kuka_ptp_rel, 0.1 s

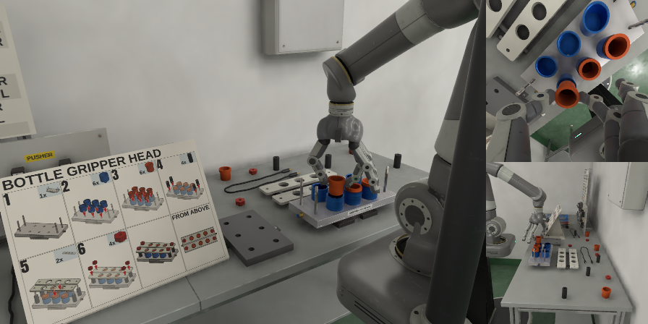R joints 5 -16 -3 135 -21 72 113, 352 -38 135, 0 0 -100, -76 -65 0, 39, tips 0 -32 175, 30 96 176, 0 30 178, -30 96 176. Torso joints 680. Base. Camera -268 625 524, 80 -48 -36, -53 -85 -4

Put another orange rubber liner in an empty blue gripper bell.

PTP_REL {A1 0.03, A2 0.21, A3 -0.03, A4 0.19, A5 0.16, A6 -0.48, A7 0.10}
GRIP(23.8)
